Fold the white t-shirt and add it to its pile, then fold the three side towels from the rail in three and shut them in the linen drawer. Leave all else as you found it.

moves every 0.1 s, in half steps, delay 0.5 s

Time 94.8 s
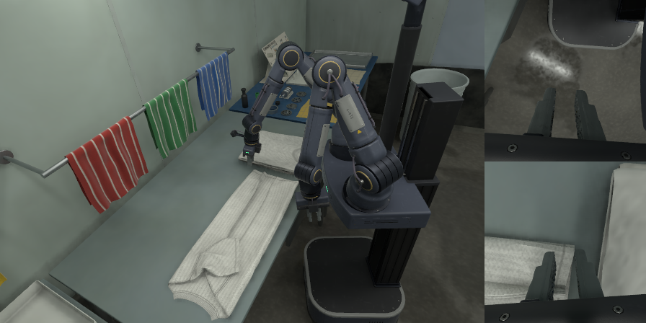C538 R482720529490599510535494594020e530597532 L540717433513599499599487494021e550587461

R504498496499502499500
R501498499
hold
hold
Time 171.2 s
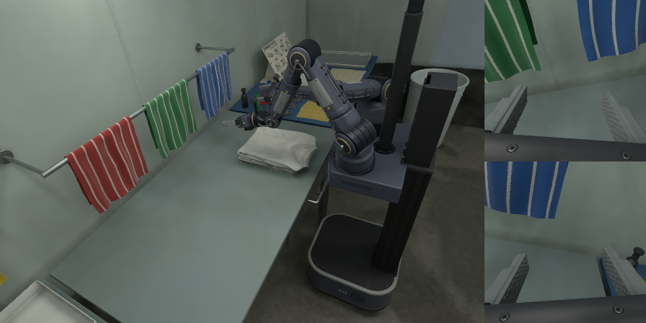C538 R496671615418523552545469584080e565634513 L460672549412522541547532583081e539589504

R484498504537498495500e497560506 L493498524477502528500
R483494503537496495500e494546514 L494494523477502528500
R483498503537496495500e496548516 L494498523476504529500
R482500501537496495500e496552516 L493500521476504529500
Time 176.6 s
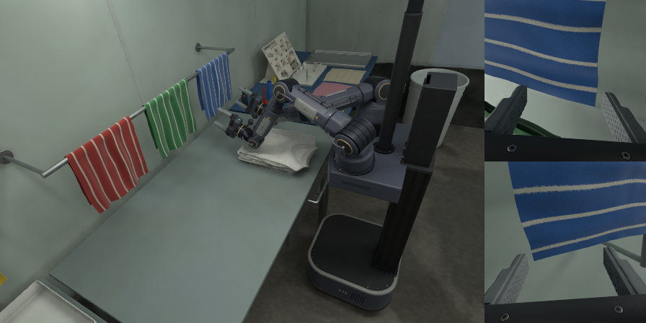C538 R470673621420458543537409480080e551660535 L443677575420458543463591520081e527634535

L501476499503502503500e462498447
L501476499501502504500e474500462
L503488500e487502481
L503494500
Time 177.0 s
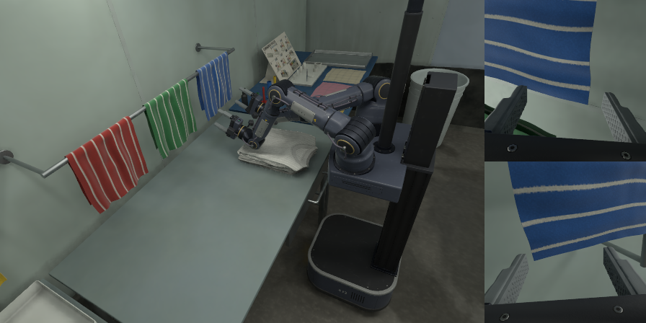C538 R470673621420458543537409480080e551660536 L443679576419460543465592519081e520633528

hold
hold
Re497490508
Re491466523
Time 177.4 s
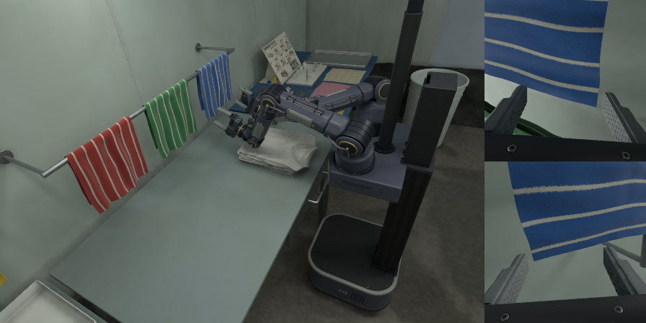C538 R470673621420458543537409480080e551660536 L443676575420458543464591520081e513632518

R501498501e488442542
Re488432556
Re492434561
Re495436566
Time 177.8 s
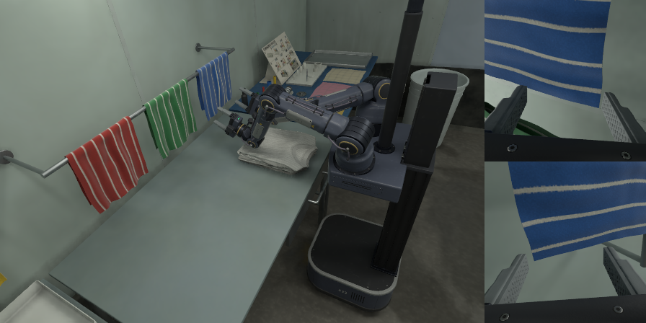C538 R470673621420458543537409480080e551660536 L443675575421458544463591520081e512632517

Re499444571
Re502452574
Re506458578
Re509462581
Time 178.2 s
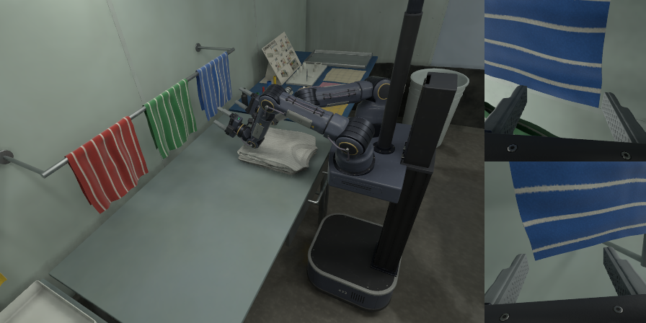C538 R469673621421458544537409480080e549650542 L443675575421458544463591520081e512632517

Re511470582
R503498500e512478578
R503498500e511490554
Re505500523
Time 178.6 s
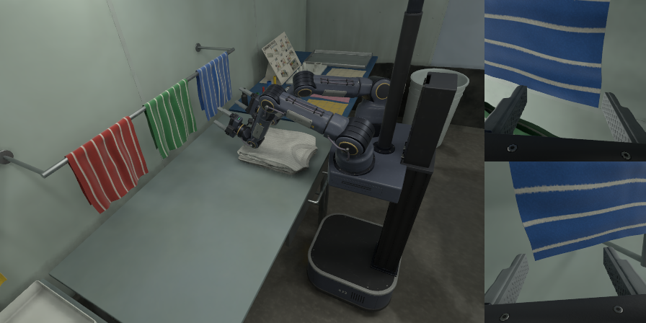C538 R469673621421458544537409480080e549638556 L443675575421458544463591520081e512632517

hold
hold
hold
R499500501 L499500501
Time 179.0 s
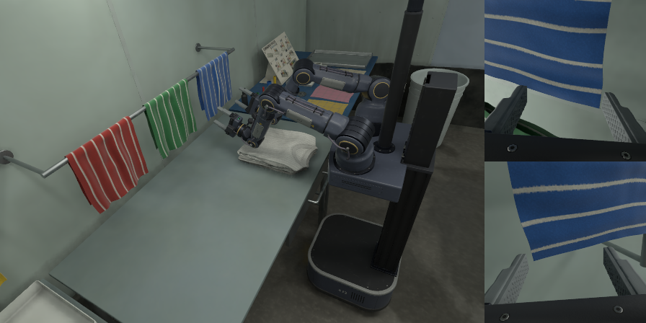C538 R470673621421458544537409480080e551631572 L443675576421458544463591520081e512632517

R494500503 L494500503
R487500507 L487502504
R480498511 L482502507
R477496514 L477502511501500501500
R476496515 L476500512
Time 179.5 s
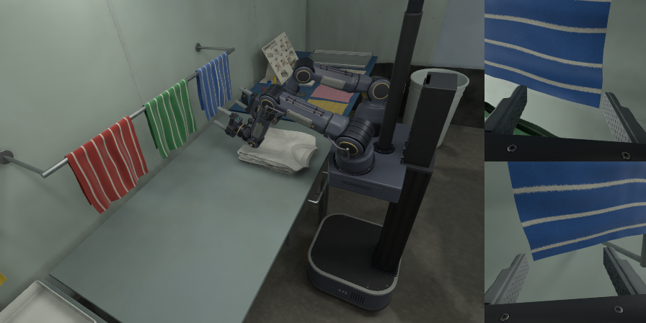C538 R470673621420458544537409480080e551630575 L443675575421458544463591520081e512632517

R474494514 L476496512
R477490511 L479492513
R484486510 L484486510
R489482508 L490482507
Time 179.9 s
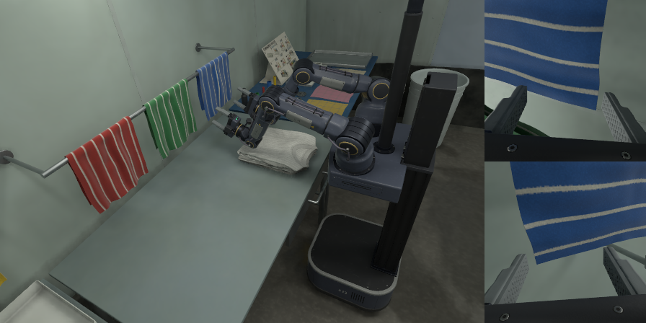C538 R467673622420458543537409480080e551632576 L441676576421458544463591520081e512634517

R494482506 L494480503
R500486503 L499484501
hold
R503496500
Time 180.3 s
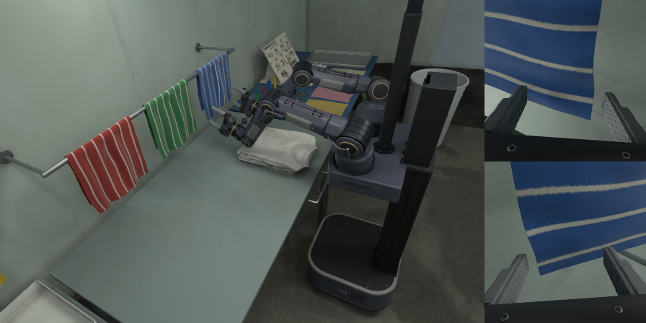C538 R461672625421458543537409480080e551635577 L435676579421457544462590521081e511637518

L501498499
hold
hold
hold
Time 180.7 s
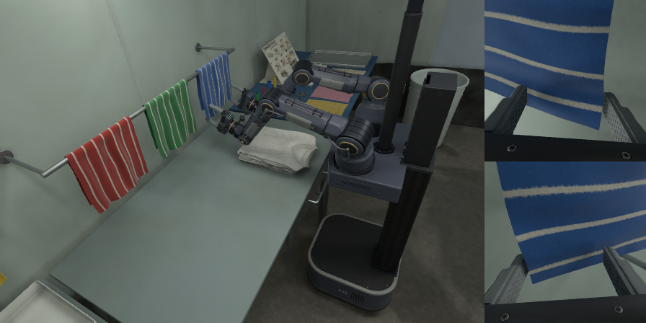C538 R459669627420458543537409480080e551634578 L433673580421457544462590521081e512636518

R499496501500502500460 L501496501500500500460
R496494504500502500460 L500494503500500500460
R497496503500500500460 L501494501500500500460
R504498499 L504496499500500500460
R509498494 L509498494500500500460
R511498492500500500460 L511500492500500500490
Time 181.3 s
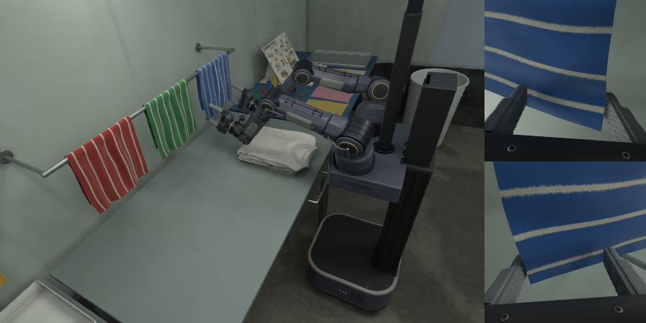C538 R459669627420458544537409480080e551634578 L433672580421457544463590521081e512636518

R514502492500500500460 L514502492500500500490
R516504493500500500460 L514502492500500500490
R514502494500500500460 L513502493500500500490
R513502493 L511502494
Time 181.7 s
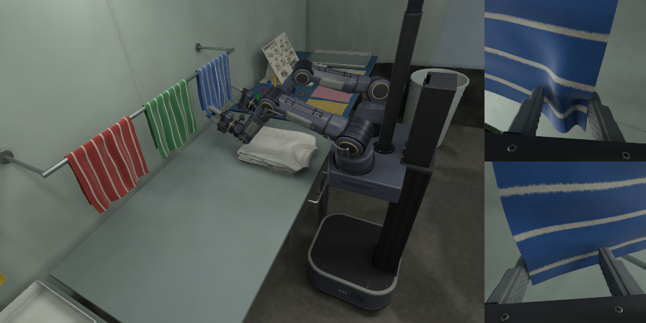C538 R459669627421458544537409480064e551634578 L433672581421457544463590521041e512635518

L510502496
L506500497500500500490
L503498500501500501490
L503498500501500501490
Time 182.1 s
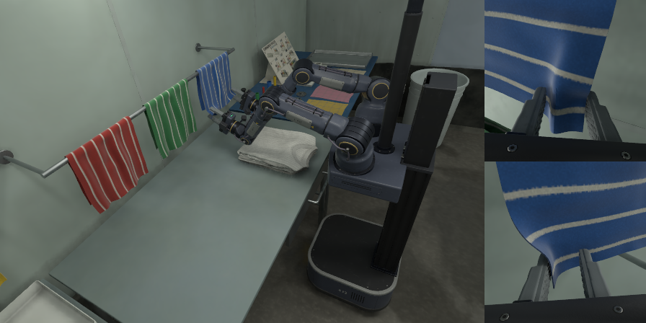C538 R461669626420458544536409480022e551632577 L435672579421458544463591521041e512634517

L503498500500500500490
L501498499500500500490
L501498499500500500492
L501498499500500500495
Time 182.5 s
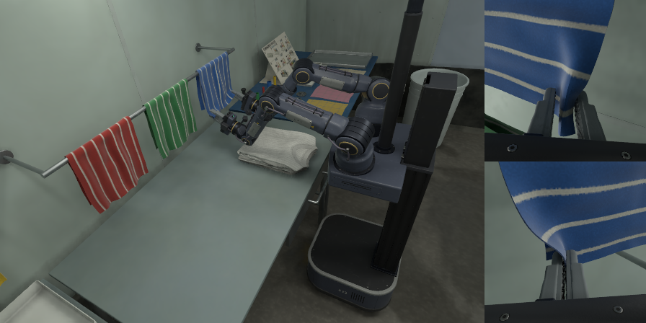C538 R462670625420458544537409480002e551632577 L436673579421458544463591521021e512634517

L503498500500500500495
L503498500500500500495
hold
hold
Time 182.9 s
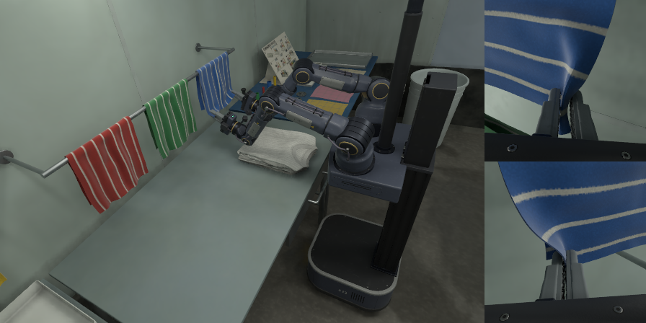C538 R462670625420458544537409480002e551632577 L436673579421457544463590521011e512634517

hold
hold
hold
hold
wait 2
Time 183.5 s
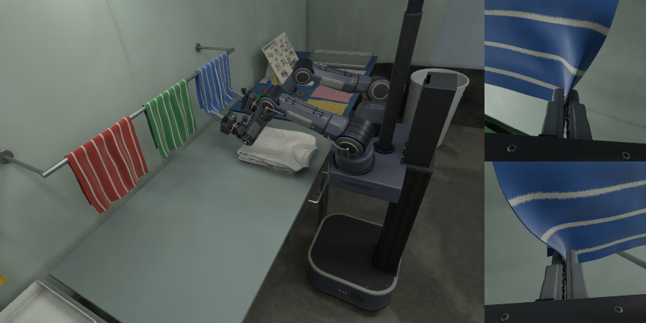C538 R462670625420458544536409480002e551632577 L436673579421457544463590521003e512634517

hold
hold
hold
hold
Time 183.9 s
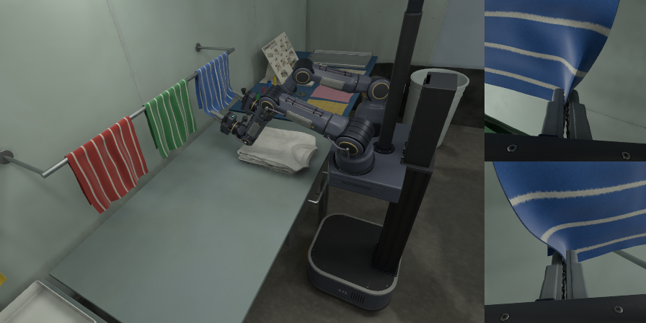C538 R462670625420458544536409480002e551632577 L436673579421457544463590521003e512634517

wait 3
R507498499 L506496497499500499500
R511498494500500497500 L510492493497500497500
R518494490497500494500 L518486490497498494500
R524492488494500491500 L524484488494500491500
R528494486493498490500 L527482485492502489500
R530492485492498486500 L528480480492502486500
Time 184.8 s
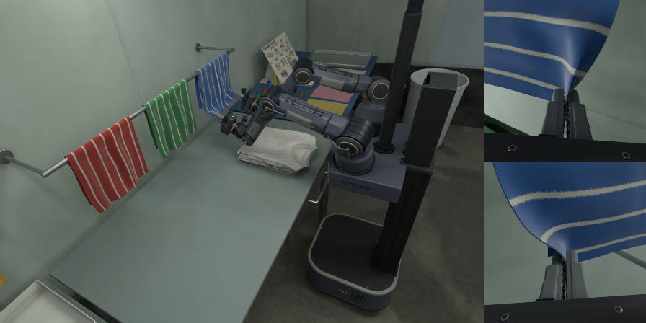C538 R462670625420458544536409480002e551632577 L436673579421457544463590521003e512634517

R530490485490496482500 L530480482489504483500
R530488485489494480500 L530482485489508480500
R528488486489490477500 L528482486486512477500
R526486486488488476500 L528484489486514477500e517438452
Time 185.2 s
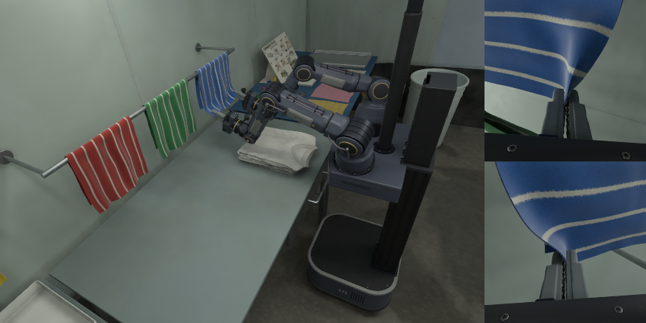C538 R465669624419462545533407482002e553627576 L439671577419462544467592518003e513628516

R526484486488488476500 L527482488485516476500
R526484486488488476500 L526486486485516476500
R526484486488488473500 L526484486485514476500
R524484488486488474500 L527486488486514474500
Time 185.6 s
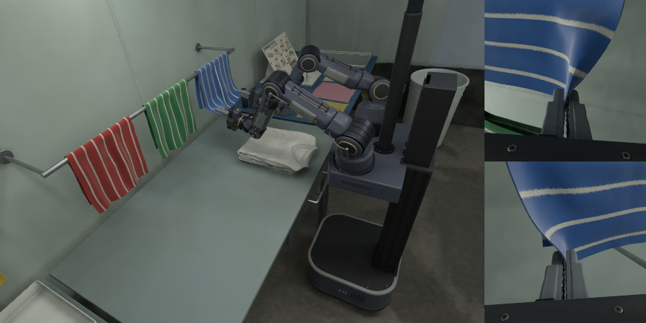C538 R471668621414475544522403489002e558616574 L445668573417475550478597512003e517615510

R524480488486488474500 L530482488486514474500
R526476486486488474500 L528478486486514474500
R528470483485490473500 L527468488486512474500
R528464483483492474500 L526464486488510473500
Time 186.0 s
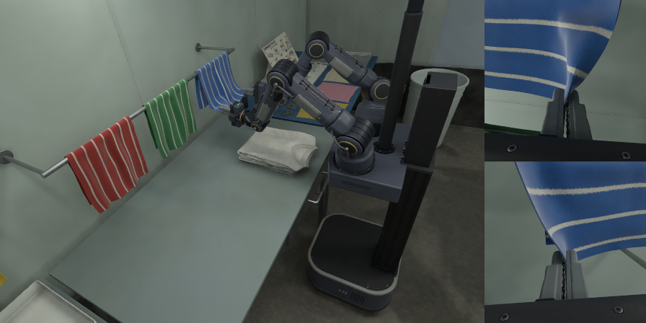C538 R475666618408492539508400497002e567602575 L449665571419493559494600505003e521602500

R526458483482494473500 L526458486486508472500
R524456485482494473500 L527456485488506470500
R527454488482494473500 L528454486488506470500
R531454489482494473500 L527452485488506470500
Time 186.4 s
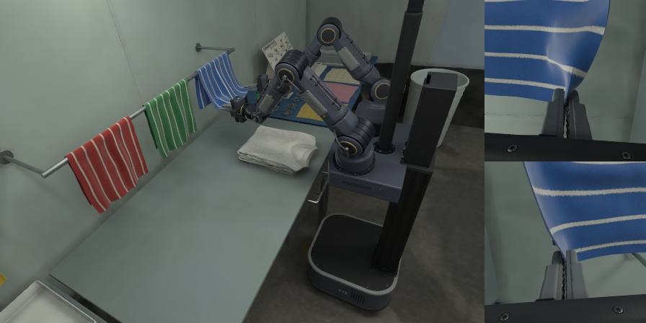C538 R481661615406515530487401508002e580590577 L455661568427515567514599493003e528592489

R530452488483496474500 L527454485488506473500
R528450486488496476500 L527452485488506476500
R531446483490498479500 L530448485487504479500
R534444481490500482500 L533442485489500483500
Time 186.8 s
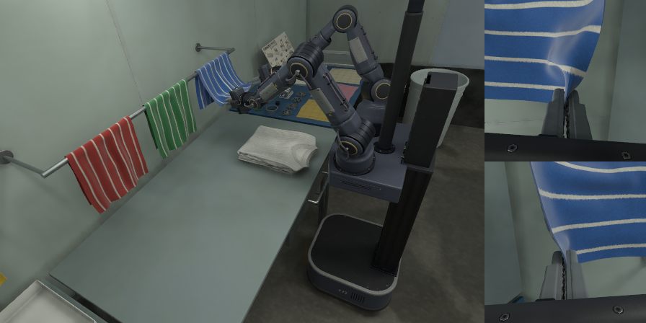C538 R485655612408533523471406517002e595581581 L460655566435533568530594484003e537584478

R534442478494502486500 L536440485490498487500
R534440481497504489500 L534440483492496491500
R533436482499504490500 L533438482492494494500
R534436483499504490500 L536436482490494496500
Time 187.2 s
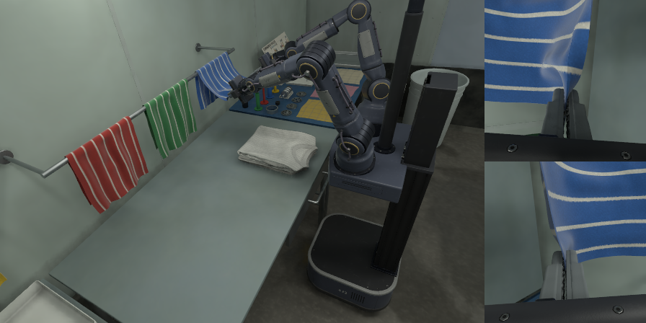C538 R491644610417553515452417527002e610579590 L466644563447552567549583474003e542581468

R536438482500504489500 L534436481490494496500
R536440479500506489500 L534440481490494496500
R534442478500506492500 L536442482490492496500
R536442479500506492500 L538444482490492496500
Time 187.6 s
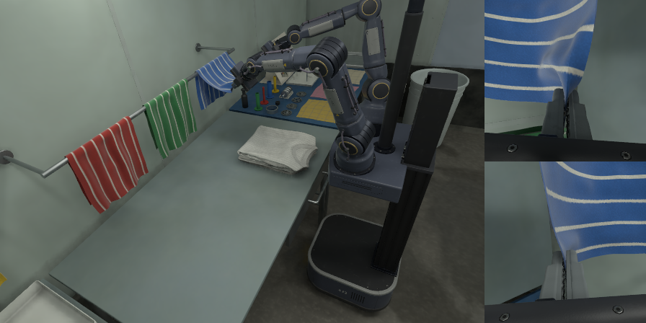C538 R498632606423562513443424531002e619577589 L472632559452562562557576469003e550578464

R538446479502506490500 L537448481490494498500
R538446476503506489500 L537446481490494498500
R538452476503506492500 L534448481490492498500
R537452478503506492500 L536448479489492497500
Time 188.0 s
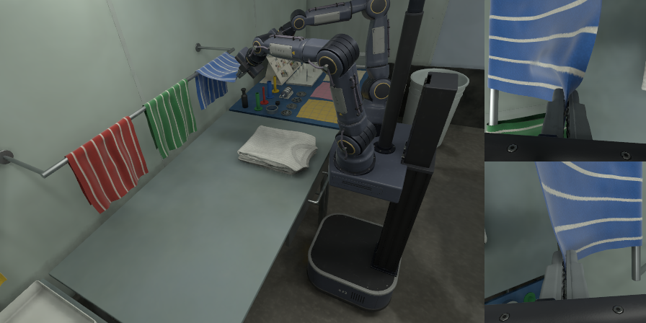C538 R504621603428567515439428533002e625575587 L478621556452567557560572466003e556576461

R540456481502506490500 L537456478489492497500
R540462481502506487500 L540460478487494496500
R540472478500504486500 L543468478487494493500
R543478475499504484500 L545476475487494493500
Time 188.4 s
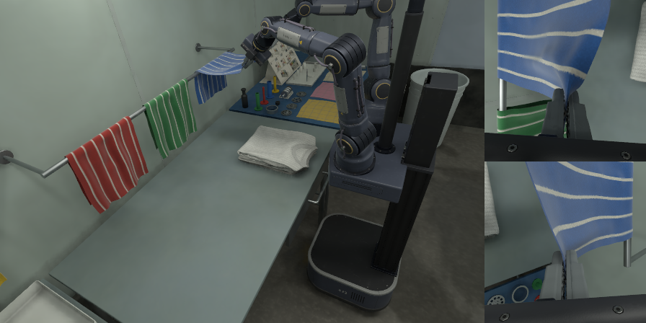C538 R512608598434572519436432535002e629575586 L486608552450572548564568464003e560575459

R544482474499504484500 L545484475486494491500
R545484475499506484500 L547486476486494491500
R540488478499504487500 L544488479489496491500
R536490479499504487500 L540488481490496493500
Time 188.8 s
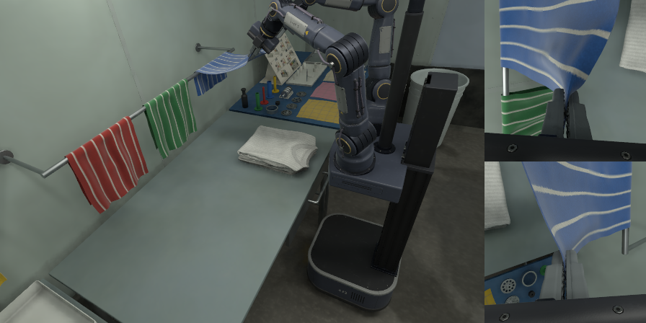C538 R520599594440577523433436537002e631574585 L493599547450577540568564463003e561575459

R527490485499502490500 L528490486492496494500
R517494489499502493500 L517494492494498497500
R509498494 L509498494
L506498497499500499500
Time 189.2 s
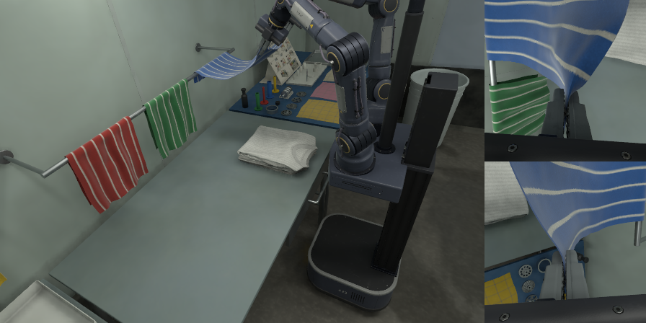C538 R529595589449583524428444540002e631574584 L503595542453583530573556460003e562575459

hold
hold
hold
hold
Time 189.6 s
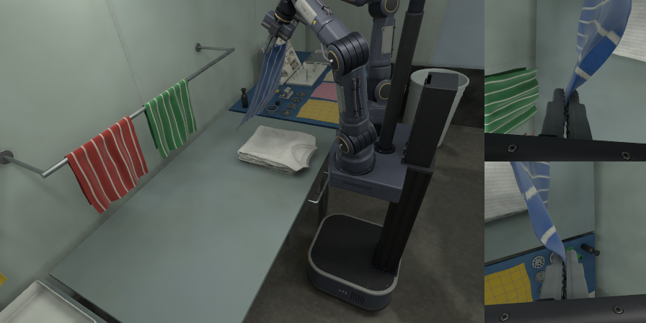C538 R534593586455586524425449541002e631574584 L508593540455586524576551459003e562575460

L503498497
R504500499
hold
hold
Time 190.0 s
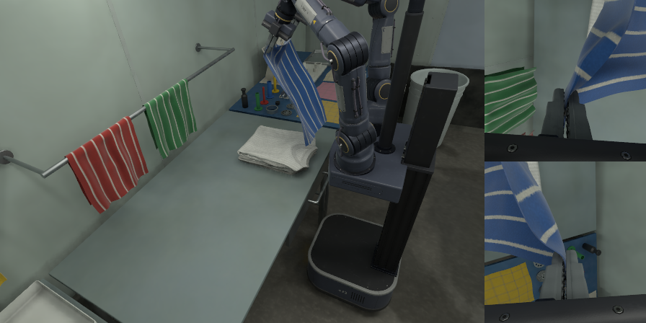C538 R534593586456586524424450542002e631574583 L509593539456587524576550459003e562575460

hold
hold
hold
hold
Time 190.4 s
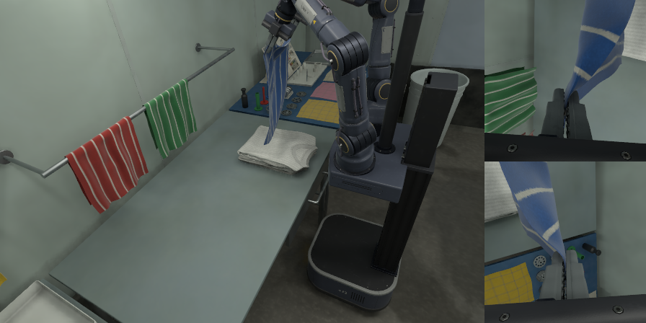C538 R534593586456586524424450542002e631574583 L509593539456587524576550459003e562575460

hold
hold
hold
hold
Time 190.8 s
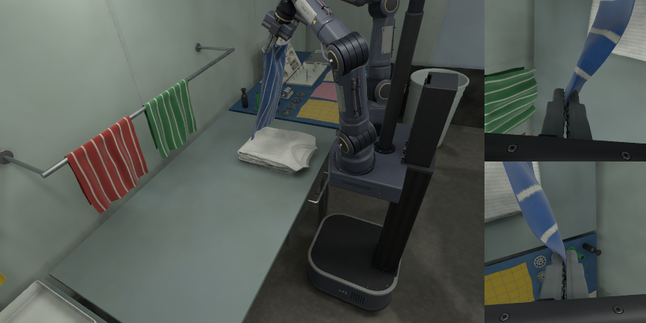C538 R535594586456586524424450542002e631574584 L509593539456587524576550459003e562575460

hold
hold
hold
hold
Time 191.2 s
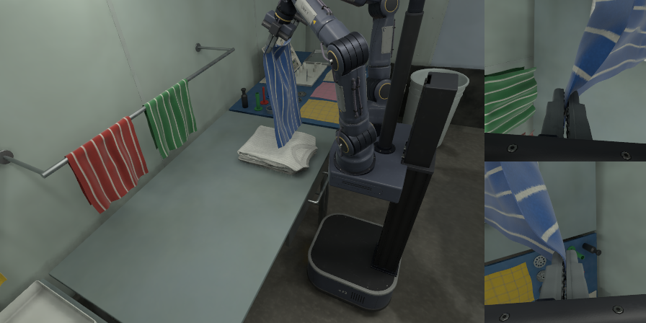C538 R535594586456586524424450542002e631574584 L509593539456587524576550459003e562575460

hold
hold
hold
hold
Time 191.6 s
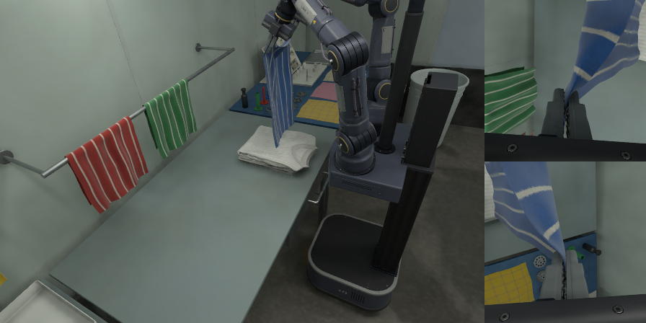C538 R535594586456586524424450542002e631574584 L509593539456587524576550459003e562575460

hold
hold
B500501500
B498508500
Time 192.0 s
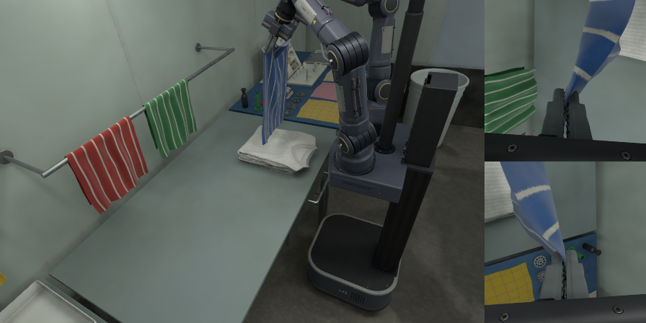C538 R535594586456586524424450542002e631574584 L509593539456587524576550459003e562575460

B496518500
B494530501
B492540501
B490550501
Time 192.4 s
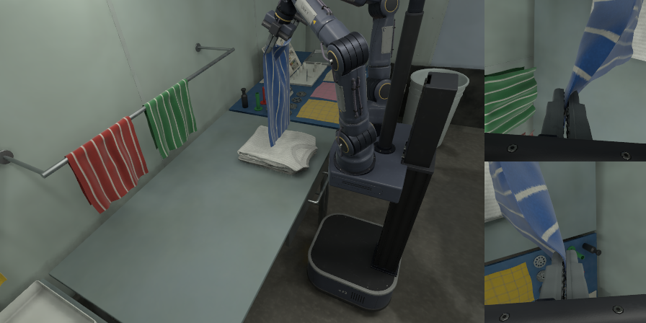C538 R535594586456586524424450542002e631574584 L509593539456587524576550459003e562575460

B488556501
B487563501
B486568501
B486569502
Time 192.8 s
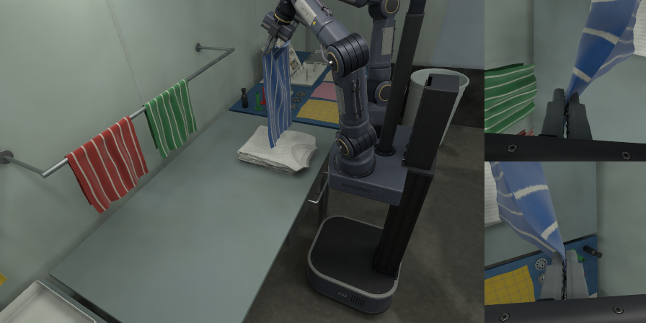C538 R533594580456586524425449542002e629574577 L507593534456587523576550459003e560575453

B486569502
B486567501
B487564501
B488557502
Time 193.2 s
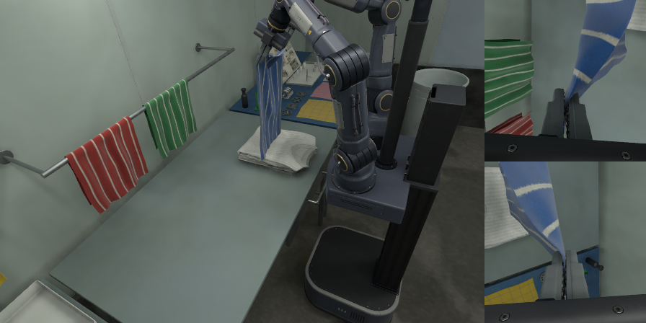C538 R526594558456586524424450542002e622574555 L500593511456587523576550459003e553575431

B489551501
B491542501
B494532501
B496522501
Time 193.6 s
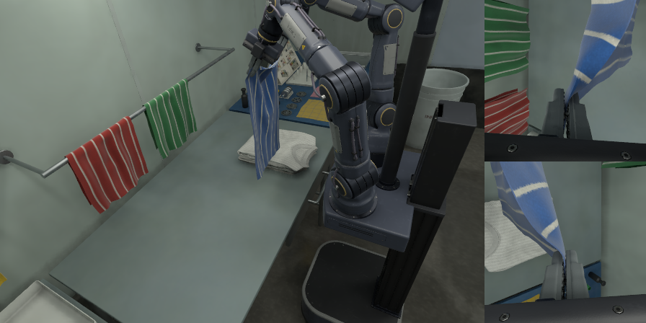C538 R517594532456586524424450541002e613574528 L492593486456587523576550459003e544575403

B498511500
hold
hold
hold
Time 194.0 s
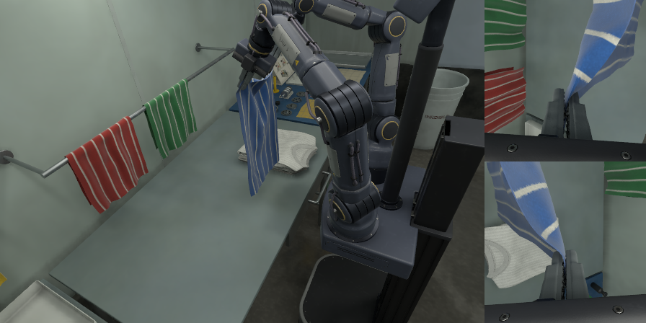C538 R509593507456586524424449541002e606574507 L484593460456587523577550460003e538575382

hold
hold
hold
hold
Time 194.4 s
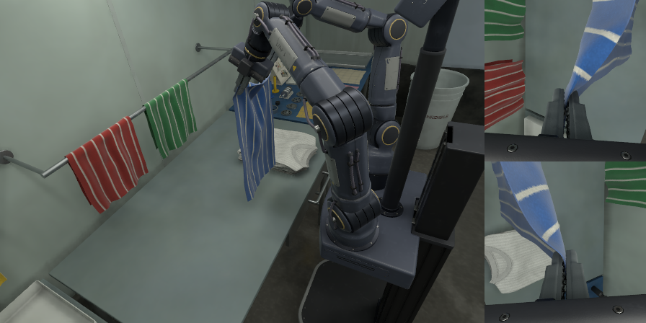C538 R507593502456586524424449541002e604574501 L482593455456587523577550460003e536575377

hold
hold
hold
hold
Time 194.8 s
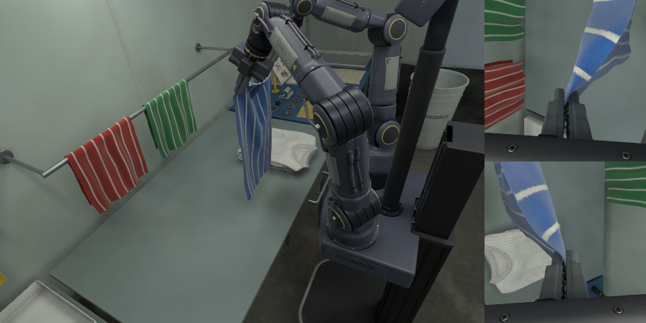C538 R507594502455586524424450541002e604574501 L482593455456587523577550460003e536575377

hold
hold
hold
hold
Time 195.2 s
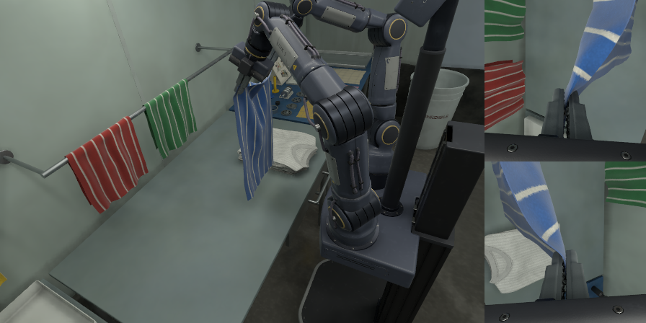C538 R507594502455586524424450541002e604574501 L482593455456587523577550460003e536575377

hold
hold
hold
R496500504 L494500503
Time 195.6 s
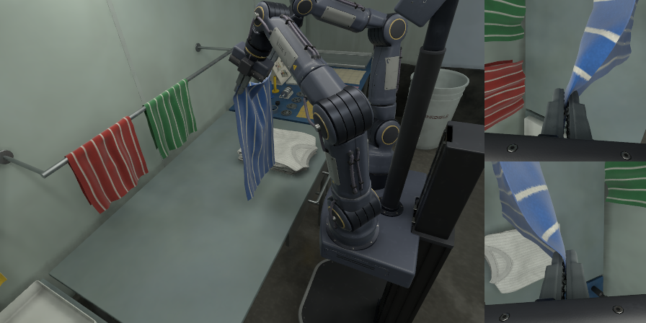C538 R507594502455586524424450541002e604574501 L482593455456587523577550460003e536575377

R484504510 L484502510501500501500
R467508521501500501500 L466508519
R452512531503500503500 L452512525501500504500
R439514538501500504500 L437514533501500504500
R432514542503502506500 L429514536503502506500
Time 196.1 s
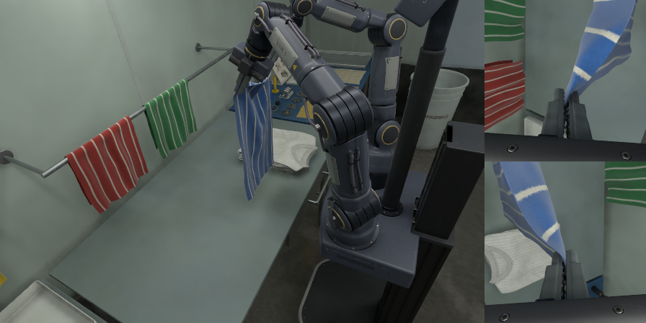C538 R507594502455586524424450541002e604574501 L482593455456587523577550460003e536575377

R427512543503502506500 L426514539
R426512542503500506500 L428514537504502504500
R426514542503500506500 L425516537503500506500
R429516542 L425518535503500506500
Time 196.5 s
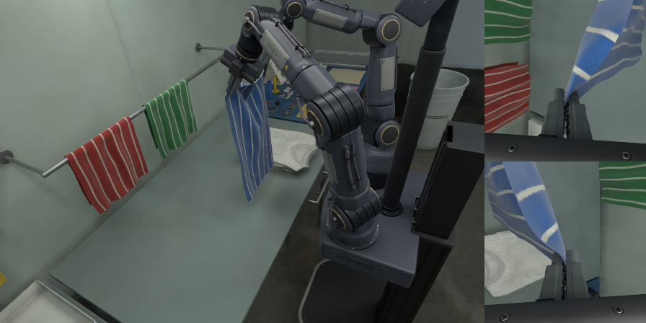C538 R499596507455586525424448540002e599574501 L474595460454586524576552460003e534575381

R432516542503500506500 L428518537503500506500
R436518540503500506500 L429520536503500506500
R440522536 L436524535503502506500
R445526532503502503500 L442528532
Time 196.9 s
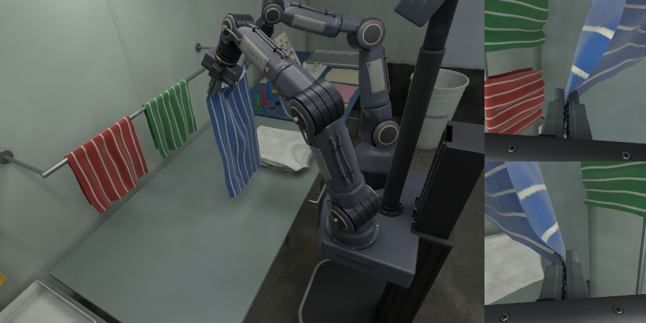C538 R483599516452584526426446540002e587575500 L458598468453584526574554460003e527576390

R447530529504500504500 L447532529504500504500
R449534531503500506500 L449534528
R449536531501500504500 L450534526501500504500
R450536526501500504500 L452534525501500504500
